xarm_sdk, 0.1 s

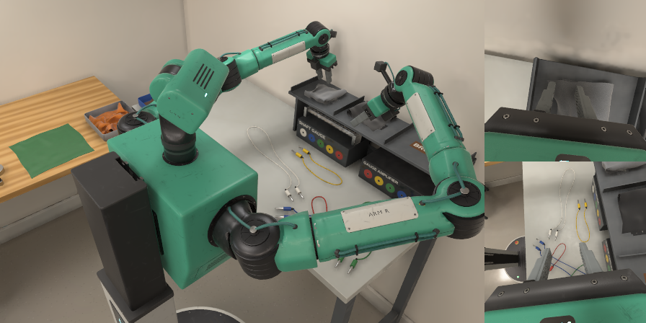R 619 -89 1200, -3 58 -81, 100 1 -3, 49. L 882 269 1094, 33 -2 -94, -1 -100 2, 35. Base. Camera -308 -653 1891, 49 59 -64, 77 -64 0
right.set_servo_cartesian([619.2, -88.9, 1199.7, -178.2, -35.4, 89.5])
right.set_gripper_position(380)
left.set_servo_cartesian([882.1, 269.5, 1093.7, 179.0, -19.5, -0.4])
left.set_gripper_position(271)
base.move(0.0, 0.0, 0.0)

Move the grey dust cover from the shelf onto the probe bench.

right.set_servo_cartesian([619.5, -88.7, 1199.6, -178.2, -35.4, 89.5])
left.set_servo_cartesian([875.7, 268.5, 1096.0, 179.3, -14.4, -0.5])
left.set_gripper_position(318)
base.move(0.0, -0.2, 0.0)
